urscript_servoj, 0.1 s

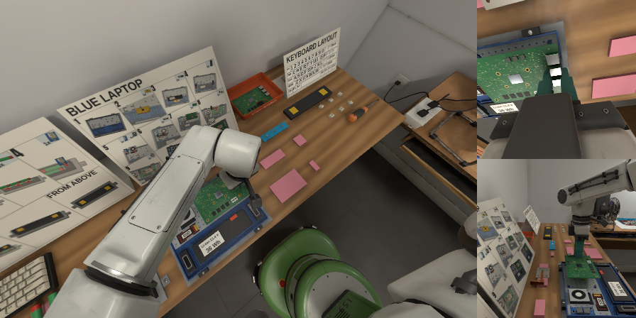R joints -79 83 119 127 -66 -72 -53, 590 89 70, 0 0 -100, 0 -100 0, 18. Torso joints 493. Base. Head -35 68. Camera 489 162 568, 31 -22 -93, -57 -82 0
servoj([-1.3856, 1.4503, 2.0745, 2.2154, -1.1574, -1.2556, -0.9303])
rq_move(205)
set_torso([0.493])
set_base([0.000, 0.000, 0.0000])
set_head([-0.6103, 1.1848])

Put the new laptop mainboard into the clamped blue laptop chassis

servoj([-1.3907, 1.4426, 2.0877, 2.1903, -1.1437, -1.2426, -0.9109])
rq_move(254)
set_base([0.000, 0.000, 0.0002])
